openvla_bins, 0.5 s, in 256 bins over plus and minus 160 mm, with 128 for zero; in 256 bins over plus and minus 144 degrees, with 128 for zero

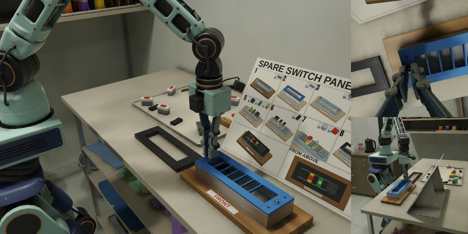R 92 87 857, 6 90 44, 56 34 -76, 8. Base. Camera 545, -6 -90 -44

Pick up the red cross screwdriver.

128 126 127 128 128 128 37 128 128 128
